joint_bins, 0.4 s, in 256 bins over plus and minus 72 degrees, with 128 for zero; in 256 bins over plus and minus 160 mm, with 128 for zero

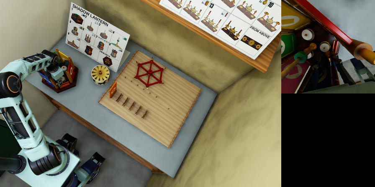R joints -59 40 -27 105 32 46 21, 390 311 70, -9 5 -100, -14 -99 -4, 25. Torso joints 378. Base. Camera 156 -275 1321, 34 9 -93, 53 -84 12

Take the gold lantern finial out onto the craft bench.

127 125 127 128 126 131 129 0 128 128 128 128
